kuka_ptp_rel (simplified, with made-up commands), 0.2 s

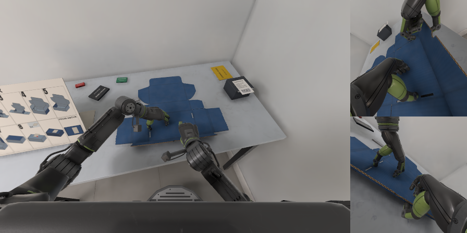R joints -4 12 -42 125 -24 -69 36, 380 -34 849, 29 5 -96, 94 16 30, 23, tips 16 20 107, 17 73 108, 6 44 75, -9 40 66, -21 39 59. L joints 28 28 -39 96 60 -69 -34, 452 87 818, 1 -1 -100, -35 94 -1, 70, tips 15 -4 124, 21 -89 125, 3 -90 125, -12 -90 122, -28 -92 108. Torso joints 459. Base. Head 0 55. Camera 92 0 1417, 57 0 -82, 0 -100 0

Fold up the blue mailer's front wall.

R: PTP_REL {A1 3.46, A2 0.47, A3 -0.80, A4 -0.54, A5 2.73, A6 -3.20, A7 0.51}
R: GRIP(20.2)
L: GRIP(67.8)
